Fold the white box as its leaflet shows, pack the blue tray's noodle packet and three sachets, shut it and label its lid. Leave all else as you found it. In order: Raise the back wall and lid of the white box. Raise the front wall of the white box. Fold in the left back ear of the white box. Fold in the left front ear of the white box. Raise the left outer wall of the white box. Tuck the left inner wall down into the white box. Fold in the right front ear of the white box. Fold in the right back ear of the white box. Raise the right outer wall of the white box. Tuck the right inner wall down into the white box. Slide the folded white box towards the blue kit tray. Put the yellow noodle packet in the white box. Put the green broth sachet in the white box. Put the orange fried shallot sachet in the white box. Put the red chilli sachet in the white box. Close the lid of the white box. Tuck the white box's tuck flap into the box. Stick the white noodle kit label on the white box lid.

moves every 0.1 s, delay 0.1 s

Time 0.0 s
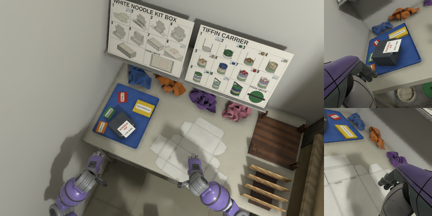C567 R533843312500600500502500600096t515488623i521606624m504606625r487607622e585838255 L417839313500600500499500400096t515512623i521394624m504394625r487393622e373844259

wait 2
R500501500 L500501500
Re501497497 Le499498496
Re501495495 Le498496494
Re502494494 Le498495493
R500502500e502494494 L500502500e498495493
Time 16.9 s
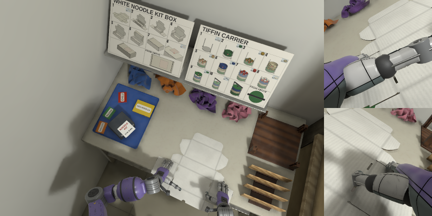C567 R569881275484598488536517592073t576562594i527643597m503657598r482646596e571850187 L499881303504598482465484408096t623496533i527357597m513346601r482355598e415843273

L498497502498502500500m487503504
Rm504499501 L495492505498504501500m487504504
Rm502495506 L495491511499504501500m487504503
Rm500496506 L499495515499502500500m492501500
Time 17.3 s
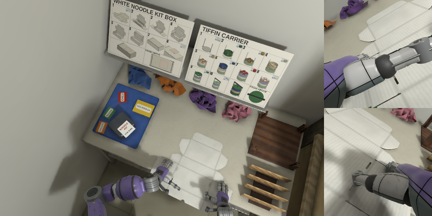C567 R569881275484598488536517592073t576562594i527643597m506657597r482645597e570850187 L498879304503598481461483409096t623496533i527357597m500349605r482355598e414842273

Rm498495507 L501503513m502498497
Rm496493508 L501509508m507497497
Rm495496504 L499508500500499500500m508497498
Rm495500499 L498503492500498500500
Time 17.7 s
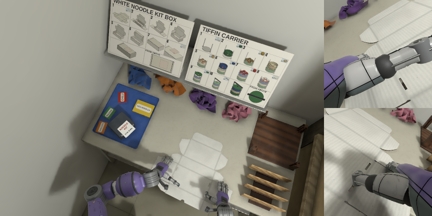C567 R569881276484598488536517592071t576562594i527643597m505654602r482645597e571850187 L498880309503598480460482410096t623496533i527357597m501348602r482355598e415841275

L498501489500498500500m506500500
Rm497499500 L498501488500497500500m506502502
Rm500497503 L498500491
Rm502495506 Lm501503503r500500499
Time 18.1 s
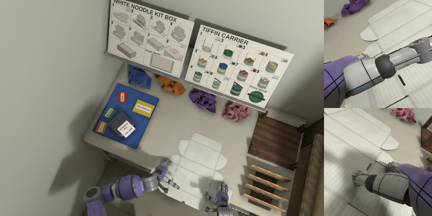C567 R569881275484598488536517592072t576562594i527643597m502655599r482645597e570850187 L497881305504598481464483408096t623496533i527357597m508346601r482355598e414842273

Rm505494508 Lm497503503
Rm506493509 Lm493502502r500500499
Rm506492510 L500501500m490501501
R496498500500500500500m505492509 L499498501500501500500m489500500
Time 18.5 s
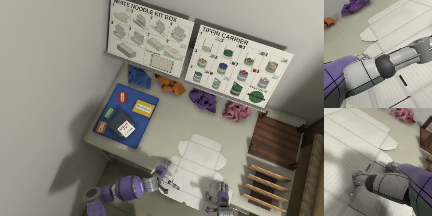C567 R570881275485598488536517592071t576562594i527643597m505654602r482645597e571850187 L497880304504598480464483408096t623496533i527357597m506348603r482355597e413842273

R484485502501501499500m503497503e500499505 L496484506501505499500m492499499e494489508
R469476505502502497500m500505494 L493474513504510498500m499499499r500500501e487481512
R455482508504504494500m496506494 L488483522507517497500m506499499
R445496510506506492500m496506494 L485498528508522496500m508500500
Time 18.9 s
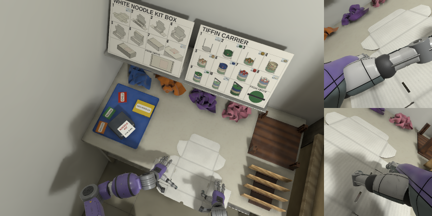C567 R561874277488599492540512591070t576562594i527643597m508651605r482645597e570851189 L495874308503599485453488412096t623496533i527357597m497347602r482355597e410838275

R441504511506506492500m497503496 L483505531509524495500
R443508510506506493500m499501498 L483507531509525495500
R450518508506505493500m500502497 L482507532509525495500
R462526506505504494500 L483508532509524494500
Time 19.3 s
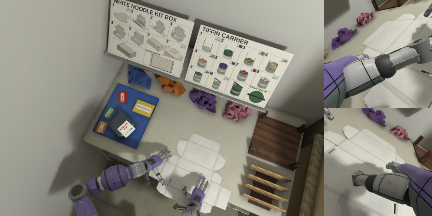C567 R536877281499600502549498587071t576562594i527643597m504653603r482645597e555857195 L487876321506600496424502435096t623497533i527357597m504347602r482355598e399829276

R481523504m500504495 L487510531507523493500
R494517501 L490514532505523493500
R500513500e503500496 L498518530501521492500
R501513500m500501499 L504523528497519491500
